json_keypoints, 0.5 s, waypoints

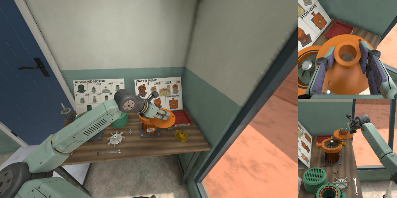R 631 -161 237, 31 -72 -63, -92 -40 0, 49. Base. Camera 244 -16 600, 82 -15 -56, -18 -98 0
{"arm": {"points": [594.2, -75.1, 312.4, 662.6, -147.4, 237.1, 599.3, -174.6, 237.2]}, "base": [0.0, 0.0, 0.000]}

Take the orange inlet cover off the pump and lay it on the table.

{"arm": {"points": [548.2, -102.1, 223.0, 602.8, -183.4, 147.5, 545.6, -200.7, 148.5]}, "base": [0.0, 0.1, 0.000]}
